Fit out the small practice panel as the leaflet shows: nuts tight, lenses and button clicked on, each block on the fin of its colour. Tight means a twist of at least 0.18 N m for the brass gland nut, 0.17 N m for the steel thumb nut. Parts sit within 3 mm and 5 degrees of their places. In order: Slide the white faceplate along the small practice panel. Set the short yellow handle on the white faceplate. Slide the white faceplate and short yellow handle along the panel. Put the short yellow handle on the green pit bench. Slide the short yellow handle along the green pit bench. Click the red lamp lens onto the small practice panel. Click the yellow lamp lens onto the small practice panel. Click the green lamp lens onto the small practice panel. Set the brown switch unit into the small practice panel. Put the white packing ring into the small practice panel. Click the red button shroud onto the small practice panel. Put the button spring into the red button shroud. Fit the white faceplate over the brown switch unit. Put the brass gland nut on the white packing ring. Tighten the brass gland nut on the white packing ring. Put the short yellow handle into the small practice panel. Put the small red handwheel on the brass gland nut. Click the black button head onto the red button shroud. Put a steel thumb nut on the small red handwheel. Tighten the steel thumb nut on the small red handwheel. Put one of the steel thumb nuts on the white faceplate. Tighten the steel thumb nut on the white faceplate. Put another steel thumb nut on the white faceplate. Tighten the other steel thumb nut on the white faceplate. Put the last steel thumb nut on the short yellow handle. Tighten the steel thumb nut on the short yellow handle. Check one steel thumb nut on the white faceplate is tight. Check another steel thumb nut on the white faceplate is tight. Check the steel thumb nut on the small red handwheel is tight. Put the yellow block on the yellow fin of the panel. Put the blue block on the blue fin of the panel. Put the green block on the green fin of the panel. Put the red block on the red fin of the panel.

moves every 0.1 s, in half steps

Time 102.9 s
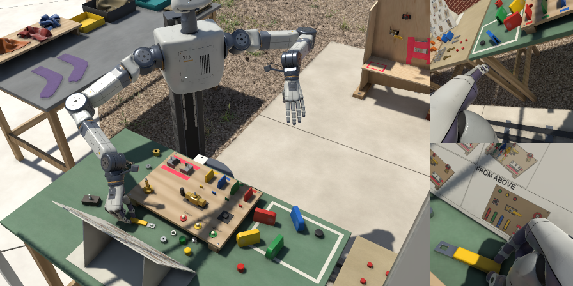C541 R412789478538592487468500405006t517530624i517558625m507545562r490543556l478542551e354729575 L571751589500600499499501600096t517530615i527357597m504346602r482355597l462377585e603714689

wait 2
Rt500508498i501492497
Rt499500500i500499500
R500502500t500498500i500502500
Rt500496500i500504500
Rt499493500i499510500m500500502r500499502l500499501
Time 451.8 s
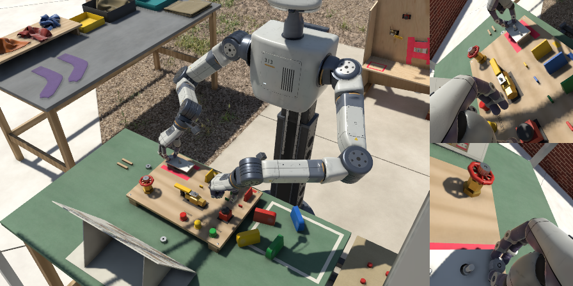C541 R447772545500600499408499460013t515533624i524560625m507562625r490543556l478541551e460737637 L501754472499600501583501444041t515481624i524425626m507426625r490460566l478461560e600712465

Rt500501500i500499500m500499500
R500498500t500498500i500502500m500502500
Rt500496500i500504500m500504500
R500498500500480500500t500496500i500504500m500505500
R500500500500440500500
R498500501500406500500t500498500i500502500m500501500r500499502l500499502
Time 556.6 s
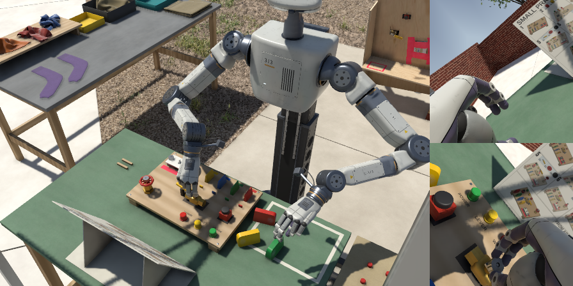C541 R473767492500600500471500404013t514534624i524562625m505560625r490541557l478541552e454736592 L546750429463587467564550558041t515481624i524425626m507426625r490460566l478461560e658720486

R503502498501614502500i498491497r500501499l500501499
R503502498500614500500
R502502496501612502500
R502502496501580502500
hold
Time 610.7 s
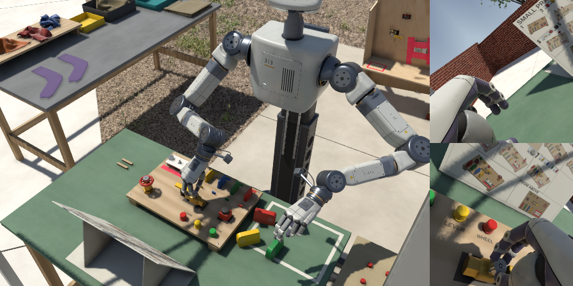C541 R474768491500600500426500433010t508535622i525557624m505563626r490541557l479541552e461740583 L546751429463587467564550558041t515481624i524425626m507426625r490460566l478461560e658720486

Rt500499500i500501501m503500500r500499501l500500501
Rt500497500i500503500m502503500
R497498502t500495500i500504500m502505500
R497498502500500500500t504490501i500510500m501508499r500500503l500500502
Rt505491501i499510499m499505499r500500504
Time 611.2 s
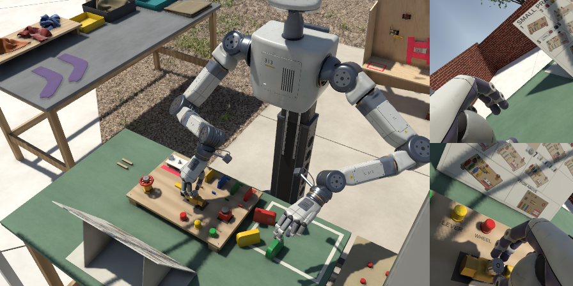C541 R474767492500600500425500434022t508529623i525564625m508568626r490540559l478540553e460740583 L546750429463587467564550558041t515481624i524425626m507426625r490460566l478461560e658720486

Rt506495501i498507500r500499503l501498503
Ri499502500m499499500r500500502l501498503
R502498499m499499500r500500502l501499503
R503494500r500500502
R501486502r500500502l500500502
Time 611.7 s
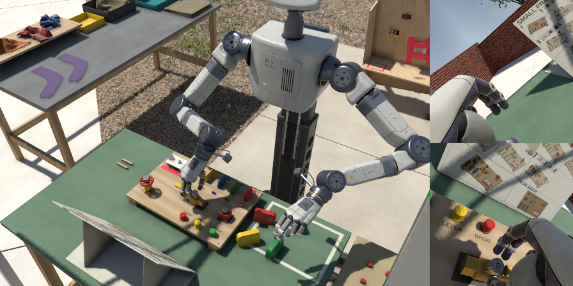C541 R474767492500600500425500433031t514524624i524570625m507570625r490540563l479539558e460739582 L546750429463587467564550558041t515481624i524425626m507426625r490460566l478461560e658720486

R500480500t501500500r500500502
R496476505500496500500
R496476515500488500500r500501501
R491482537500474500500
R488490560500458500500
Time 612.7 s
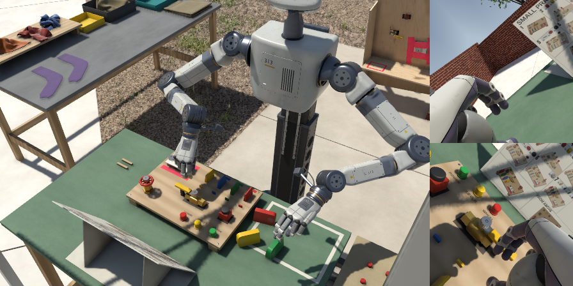C541 R469762514499600500473500404031t515524624i524570625m506570625r490540566l479539559e445726614 L546750429463587467564550558041t515481624i524425626m507426625r490460566l478461560e658720486

R484512578499444498500
R483516573499446498500
R482520566499450498500
R488522547500466500500
R493524528500480500500
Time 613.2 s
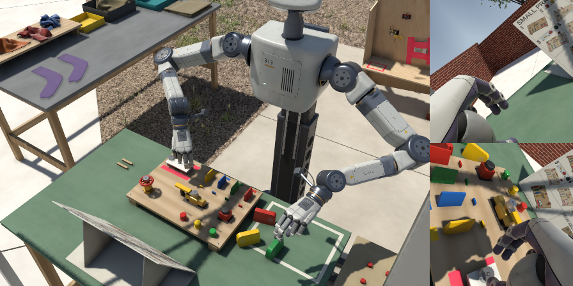C541 R465766531500600500515500401031t515524624i524570625m506570625r490540566l479539559e442710634 L546750429463587467564550558041t515481624i524425626m507426625r490460566l478461560e658720486

R498526511
R498526504
R498520501502500499500
R500514500
hold
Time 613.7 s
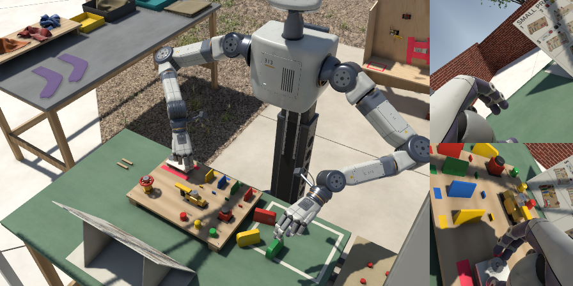C541 R465771533500600500519500402031t515524624i524570625m506570625r490540566l479539559e442711635 L546750429463587467564550558041t515481624i524425626m507426625r490460566l478461560e658720486

R500504500
hold
hold
Rt500503500i499497500m500495500
hold
Rt500503500i500497500m500495500
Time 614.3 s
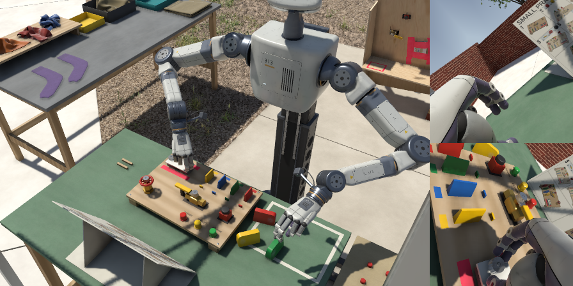C541 R465772533500600500519500402025t515527624i523567625m506566625r490540566l478539559e442711635 L546750429463587467564550558041t515481624i524425626m507426625r490460566l478461560e658720486

Rt500503500i500497500m500495500
Ri500497500m500495500
Rt500503500i500497500m500498500
Rt500503501i500497501m500501500
Ri500497501m500501500
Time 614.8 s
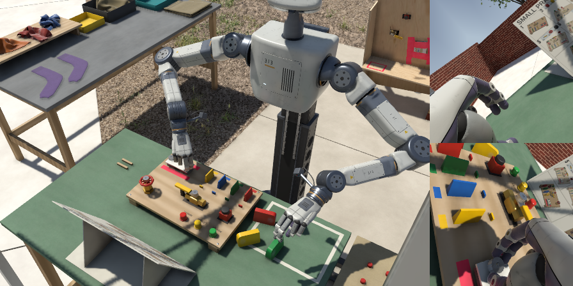C541 R465772532500600500519500402019t515530624i524564626m506564626r490540566l478539559e442711635 L546751429463587467564550558041t515481624i524425626m507426625r490460566l478461560e658720486

Rt500504500i500501500
Rt500505500
Rt500506500
hold
R502502499500512500500t500507499
R503504500500544500500t500508499e519532508
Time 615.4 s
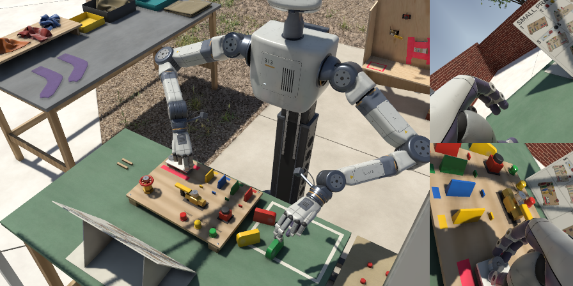C541 R465771533500600501513501401018t514533625i524566626m506566626r490540566l478539559e442711635 L546750429463587467564550558041t515481624i524425626m507426625r490460566l478461560e658720486

R503504498500576500500t500509499
R503504498498592501500
R502504496498596501500t504509497i499496499m500495498
R501504494498596501500t506524491i498488497m499487495r500500498l501501499
R502504493500584500500t509537482i497482494m499480491r500500497l501501497
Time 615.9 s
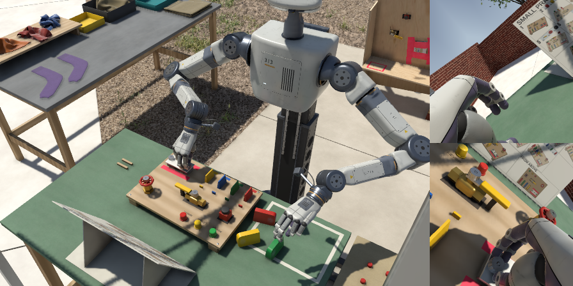C541 R465771533500600500441500419014t507535625i524564625m506564625r490541565l478539558e450728632 L546750429463587467564550558041t515481624i524425626m507426625r490460566l478461560e658720486

R502502496500550500500t512543478i497480493m499478490
Rr499500497l501501498
Rm499481491r499500497l501501498
Rl501501498
Rr500500497l501500498
Rt514532485i496487495m498485493r500500499l501500500
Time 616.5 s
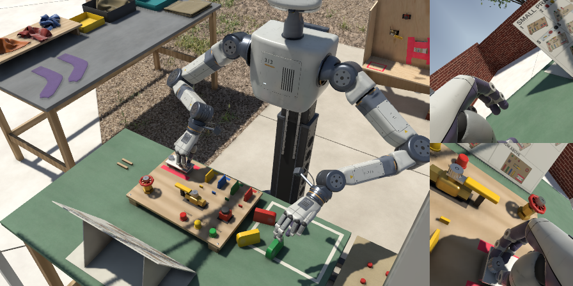C541 R465772533500600500430500428009t504539623i526562625m507563625r490540560l478540554e454734628 L546750429463587467564550558041t515481624i524425626m507426625r490460566l478461560e658720486

Rt511509496i497497499m499496498r500500503l501499503
Rt511489501i499505500m499505500r500500505l501499505
Rt511485502i500508501m500507501r500500505
R503498498i499508501l501500503
Rt507492501i498506501l501500501
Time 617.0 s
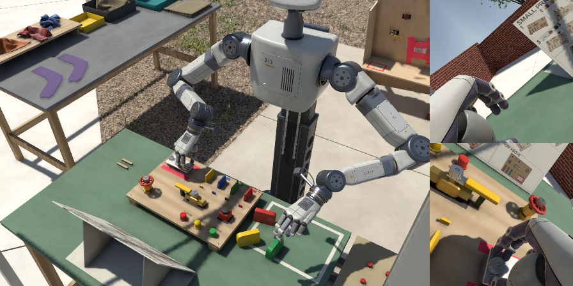C541 R466772532500600500431500428029t514526625i525570625m506569625r490540566l478539559e454734628 L546750429463587467564550558041t515481624i524425626m507426625r490460566l478461560e658720486

Rt503495500i499501500
Rt501498500
Rt500500499
Rt499501500i500499500
R500498500
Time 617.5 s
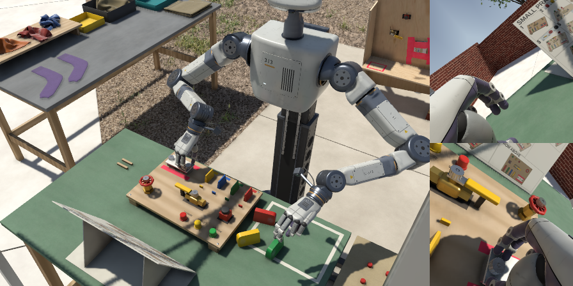C541 R466772532500600500430500428031t515524624i524570625m506569626r490540566l478539560e454734628 L546750429463587467564550558041t515481624i524425626m507426625r490460566l478461560e658720486

R499492498
R499486498
R498480501
R495474504500496500500
R488472507500486500500
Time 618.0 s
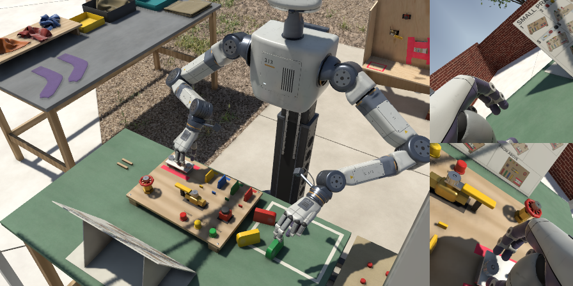C541 R465767533500600500432500427031t515524624i524569625m506569626r490540566l479539560e453733627 L546750429463587467564550558041t515481624i524425626m507426625r490460566l478461560e658720486

R472476519500466500500
R454484532500448500500
R445492540500434500500
R443496541499430498500
R443504538499432498500
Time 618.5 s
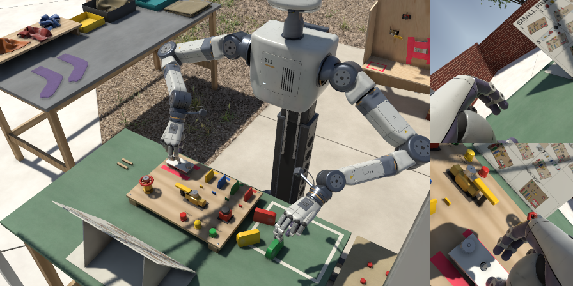C541 R454764541500600501474501404031t515524624i524569625m506569626r490540566l479539560e445709643 L546750429463587467564550558041t515481624i524425626m507426625r490460566l478461560e658720486

R447510533499440498500
R458518524499456498500
R472522513497474500500
R489526506
R497526502500496500500
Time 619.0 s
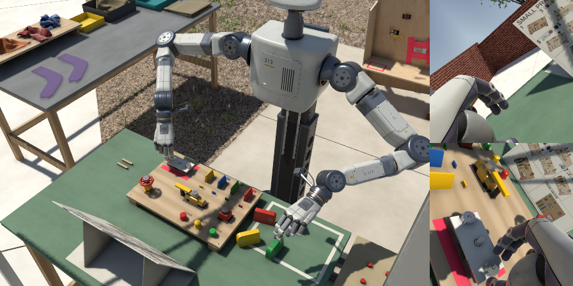C541 R446769545500600500501500400031t515524624i524569625m506569626r490540566l479539560e444697648 L546750429463587467564550558041t515481624i524425626m507426625r490460566l478461560e658720486

R501520502
R503516500
hold
hold
hold
R498502501t500505500i500495500m500495500
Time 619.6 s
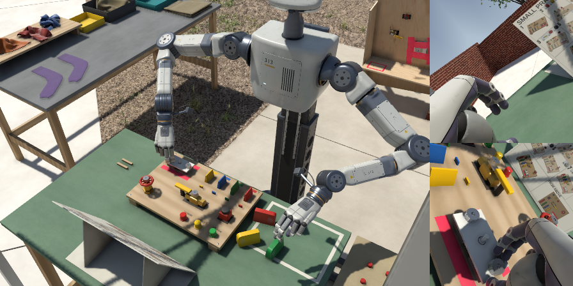C541 R446772545500600500501500400030t515524624i524569625m506569625r490540566l478539560e444699647 L546750429463587467564550558041t515481624i524425626m507426625r490460566l478461560e658720486

hold
Rt500505500i500495500m500495500
Rt500505500i500495500m500495500
Rt500505500i500494500m500495500
Rt500506500i500494500m500495500
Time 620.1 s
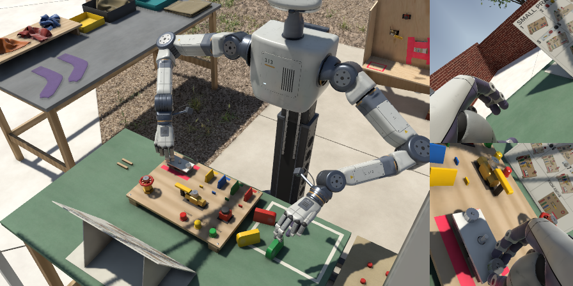C541 R446771545500600500501500400018t514530625i524563626m506562626r490540566l478539560e444699647 L546750429463587467564550558041t515481624i524425626m507426625r490460566l478461560e658720486

R501504502500510500500t501507499i500493499m500494499
R502504503502538499500t501508499i499492499m500493499e511522512
R502506506502564499500t501509499i499491499m500493499e522548513
R502506506502582499500t502510499i499491499m500492499
R501506504500590500500t503511499i499496499
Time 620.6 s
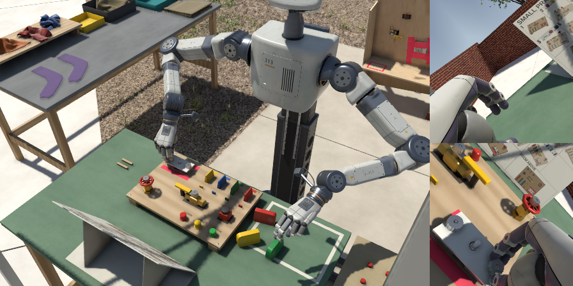C541 R447771545500600500459500409015t509530626i526559627m507562628r490540566l478539560e447706649 L546750429463587467564550558041t515481624i524425626m507426625r490460566l478461560e658720486

R501506504500596500500t505512499m500490498
R501508504502594499500t506513498m499489497
R502508503502564499500t508515497i498492498m499490496
Rt510529491i496484495m498483492r500501498l501500498
Rt513541482i494478491m498478488r500500497
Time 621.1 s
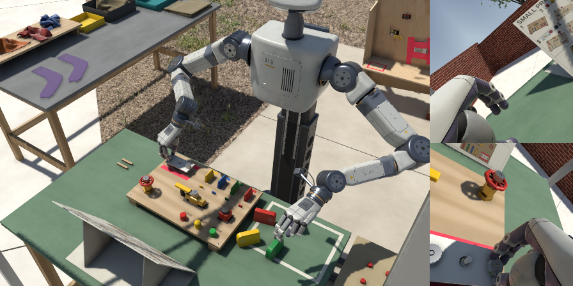C541 R447771545499600499419499441012t505533625i525559627m507561628r491540565l478539559e454726643 L546751429463587467564550558041t515481624i524425626m507426625r490460566l478461560e658720486

R501506502502502499500t514547477i493475489m497475486l501501497
Rr499500497
Rt519538480i495474488r500500497l501501497
Rt514521487i493481491m499482490r500500498l500500499
Rt511503497i496493496m498493495r500500501l501499501
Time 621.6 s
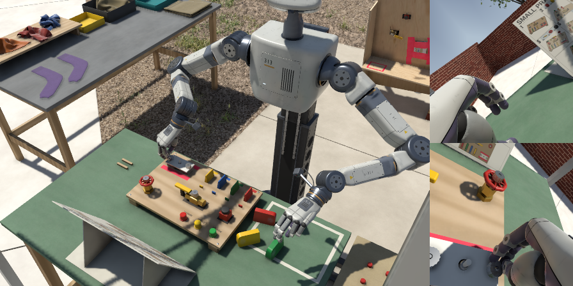C541 R446771544500600499419499441000t503555618i524555626m505558626r490540561l479540555e454726642 L545751429463587467564550558041t515481624i524425626m507426625r490460566l478461560e658720486

R505504506t508481505i499508499m500506499r500501503l500499503
Rt509470507i501513500m501511499r500501503l500499503
Rt509465508i500514500m500510500r500500502
Rt509462507i499509500m500506500r500500502l500500502
Rt511465505i499503500
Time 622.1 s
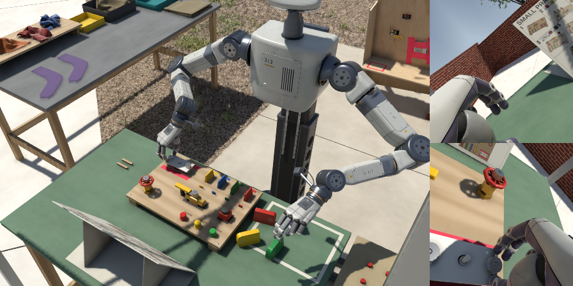C541 R447772546500600500419500441034t514521624i524570625m506569625r490540565l479539559e454726643 L546750429463587467564550558041t515481624i524425626m507426625r490460566l478461560e658720486

Rt508485501
R499500498t501504500
R500496500t498511500
R500490500t497510500
R500482500
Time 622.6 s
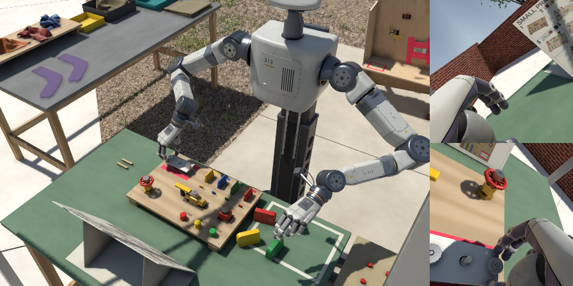C541 R447770545500600500419500441032t516522624i524570626m506570625r490541566l479539560e454726642 L546750429463587467564550558041t515481624i524425626m507426625r490460566l478461560e658720486

R498474497500498500500
R494470489500494500500
R483468471500484500500
R468470444500472500500
R458470421500460500500
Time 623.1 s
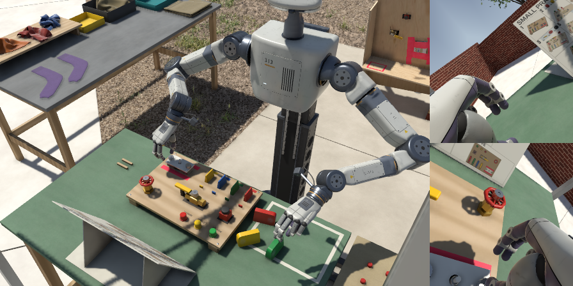C541 R442763538500600500428500431031t515523624i524570626m506570625r490541566l479539560e451725639 L546750429463587467564550558041t515481624i524425626m507426625r490460566l478461560e658720486

R453470412500454500500
R453472412500452500500
R455478411500450500500
R455484411497452500500
R456494413497456500500
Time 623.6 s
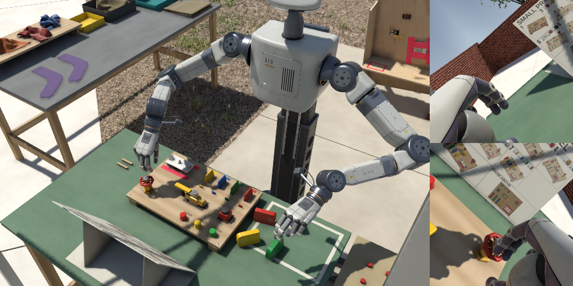C541 R431758516500600500461500408031t515524624i524570626m506570625r490541566l479539560e445725621 L546750429463587467564550558041t515481624i524425626m507426625r490460566l478461560e658720486

R463504428497464500500
R477514453498476501500
R489520478498488501500
R496524495
R498524501
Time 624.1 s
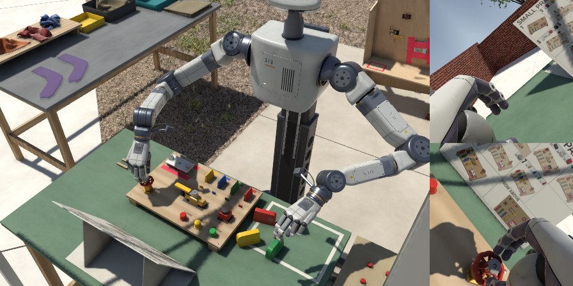C541 R426762508500600500475500403031t515524624i524570626m506570625r490541566l479539560e445726611 L546750429463587467564550558041t515481624i524425626m507426625r490460566l478461560e658720486

R498520501500500500500
R500512500
hold
hold
hold
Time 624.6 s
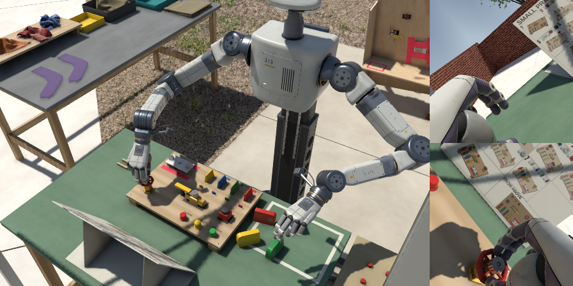C541 R427764508500600500476500403031t515524624i524570626m506570625r490541566l479539560e445727611 L546750429463587467564550558041t515481624i524425626m507426625r490460566l478461560e658720486

hold
Rt500503500i500495500m500495500
Ri500494500
R500500500500504500500t500504500i500494500m500495500
R502500499500532500500t500504500i500494500m500495500
R502500496500566500500t500504500i500499500m500495500
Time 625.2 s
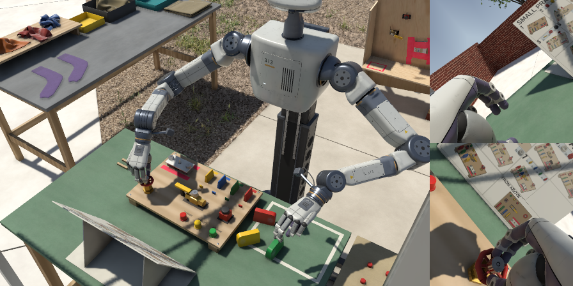C541 R426764508500600500469500405021t515528624i524564626m506564625r490541566l479539560e446727611 L546750429463587467564550558041t515481624i524425626m507426625r490460566l478461560e658720486

R502500496500588500500t500504500m500498500
R500498497501592502500t500504500m500500499
R502498499501594502500t499504500
R500498497501590502500t500504499i499496499m500496499
R500500497500562500500t502519493i498488496m499489496r500500498l500500498
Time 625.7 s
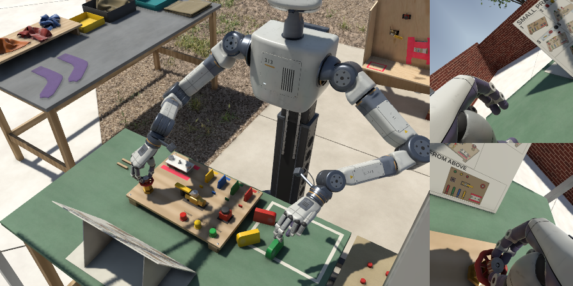C541 R427763507500600500412500453016t514531624i524564626m506562625r490541566l479539560e453736600 L546750429463587467564550558041t515481624i524425626m507426625r490460566l478461560e658720486

Rt505532486i498482494m499484493r500500497l501500497
Rt507537482i498482493m499483491
R500498497501500502500t509536482i497482493m499483491r500500497l501501497
R500498497m499483492r499500497
Ri496481492m500486493l500500498
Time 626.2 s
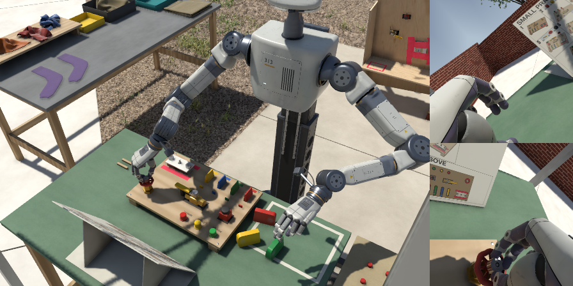C541 R427763507499600500406499465008t512534623i524561625m503555623r490541561l479540556e454737596 L546750429463587467564550558041t515481624i524425626m507426625r490460566l478461560e658720486

Rt505520492i498489496m501494497r500500499
Rt500502499i500499499m501501500r501500501l500500501
R501498494t500498500i499502500m500504501
Rt500496500i500504500m500506501r500500502
Rt501492500i500509500m500512501l500500501
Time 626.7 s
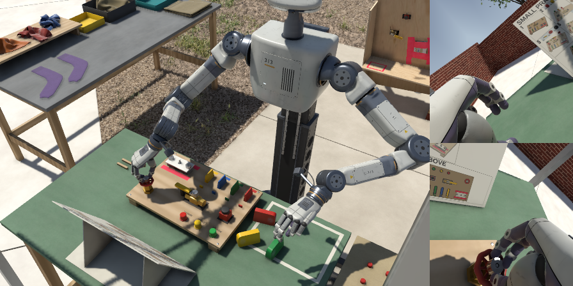C541 R427763507499600500406499465015t512531624i525563625m504558624r491540562l479540556e454737596 L546750429463587467564550558041t515481624i524425626m507426625r490460566l478461560e658720486

Rt502488500i499511500m502517501r499500502l500500502
Rt503490501i499508500m502514501
Rt502495501i499503500m502506501r500500502l500500502
Rr500500502
Rt500501500r500500502
R500496500l500499501
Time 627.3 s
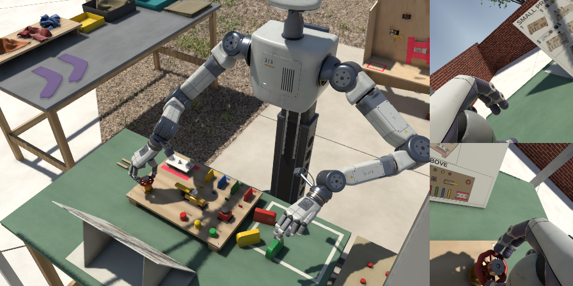C541 R427763507499600500407499464039t515520624i524573625m506574625r490540565l478540559e454737596 L546750429463587467564550558041t515481624i524425626m507426625r490460566l478461560e658720486

R500490500
R500478500
R498466501
R500460500
R501462502
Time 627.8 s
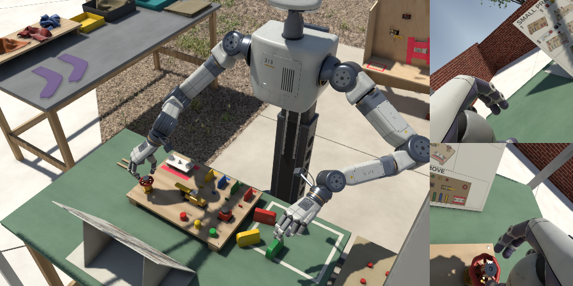C541 R427757507499600500407499464038t515520624i524573625m506574625r490540566l478539560e453735595 L546750429463587467564550558041t515481624i524425626m507426625r490460566l478461560e658720486

R503470500e490486493
hold
hold
hold
R500500500
R502500499
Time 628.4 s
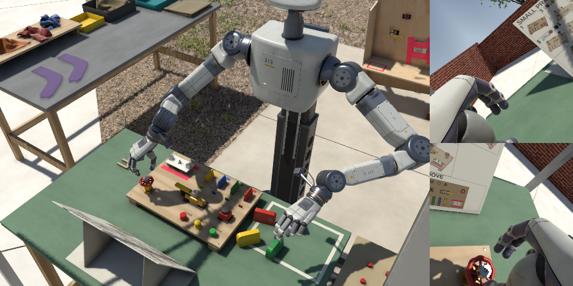C541 R427753507499600500407499464038t515520624i524573625m506574625r490540566l478539560e452734594 L546750429463587467564550558041t515481624i524425626m507426625r490460566l478461560e658720486

R513500490500494500500m500499500
R530504480500486500500
R561506464499474498500
R585508450499464498500
R600510444500456500500
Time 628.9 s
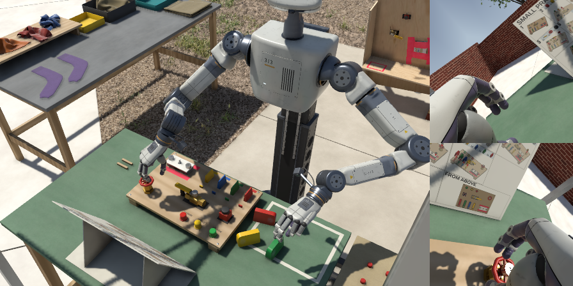C541 R440755499500600500415500447038t515520624i524573625m506573625r490540566l478539560e454735591 L546750429463587467564550558041t515481624i524425626m507426625r490460566l478461560e658720486

R604512441500454500500
R604512441500452500500e516506465
R601510441499454498500
R602508443499454498500
R605510443499454498500
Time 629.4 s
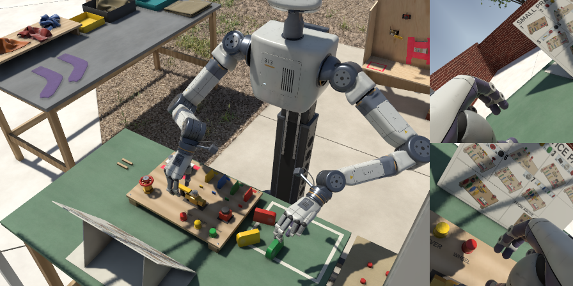C541 R465757485500600500443500418038t515520624i524573625m506573625r490540566l478539560e459737582 L546750429463587467564550558041t515481624i524425626m507426625r490460566l478461560e658720486

R605510443500454500500
R602510443500454500500
R602514443499454498500
R602516443499454498500
R600518444499456498500e531492449
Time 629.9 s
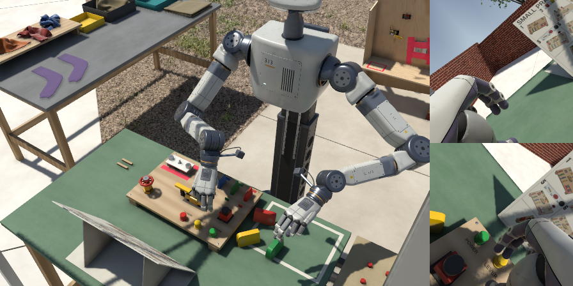C541 R491761470500600500479500402038t515520624i524573625m506573625r490540566l478539560e467738569 L546750429463587467564550558041t515481624i524425626m507426625r490460566l478461560e658720486

R604516441499454498500
R601518441499456498500
R601522441499456498500
R594528446498458501500
R582530453498464501500
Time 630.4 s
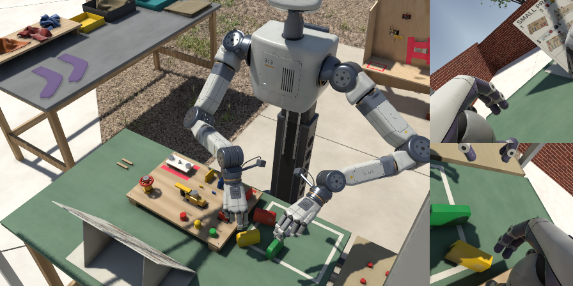C541 R515766456500600500516500401038t515520624i524573625m506573625r490540566l478539560e477735555 L546750429463587467564550558041t515481624i524425626m507426625r490460566l478461560e658720486

R556532468499474498500
R528530484499486498500
R505522496
hold
hold
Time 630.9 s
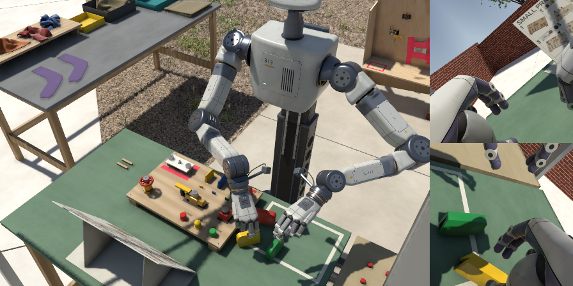C541 R521771453501600500525500403038t515520624i524573625m506573625r490540566l478539560e482734551 L546750429463587467564550558041t515481624i524425626m507426625r490460566l478461560e658720486

hold
hold
R496512498t500501500
R495524496501502502500t501511498i499495499m500495498r500500499l501501499
R496538498t500505500i500496500m500496500r500500501l501500500
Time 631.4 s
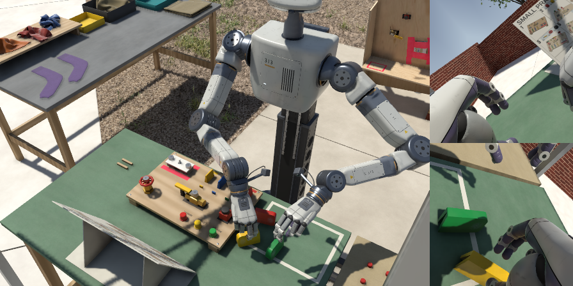C541 R520774453500600500525500403030t515526624i524570625m506570624r490540566l479539559e483735551 L546750429463587467564550558041t515481624i524425626m507426625r490460566l478461560e658720486

R499540498t501510498i499495499m500495499r500500499l501500499
R498538501t502521494i499489498m500490497r500500497l500500498
R498528501t500503500i500499500m500499500r500500499l500501500
R498518501t499491503i501503502m500503502r500500501l500500501
R498516501t499487503i501505502m500505503
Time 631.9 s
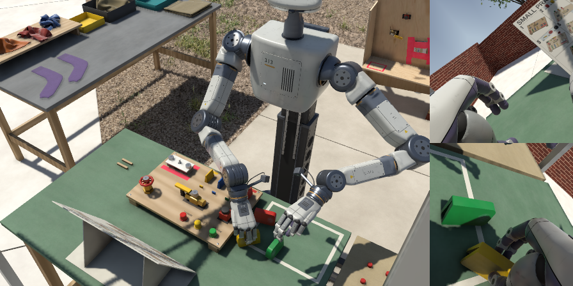C541 R520782453500600500524500403024t515529624i524568625m506568625r490540565l479539559e484737552 L546750429463587467564550558041t515481624i524425626m507426625r490460566l478461560e658720486

R502506499t499492501m500503501
Rt500498500i500500499m500501500
hold
hold
hold
Rt500506500i500497501m500495500
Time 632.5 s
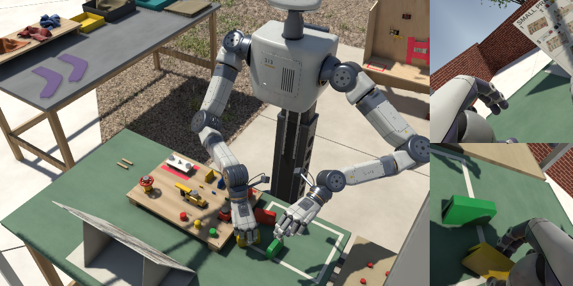C541 R520782453500600500524500403030t515524625i524569625m506569625r490540566l479539559e485737553 L546750429463587467564550558041t515481624i524425626m507426625r490460566l478461560e658720486

hold
Rt500506500i500496500m500495500
Rt500505500i500494500m500495500
Rt500505500i500494500m500495500
Rt500501500i500499500m500499500
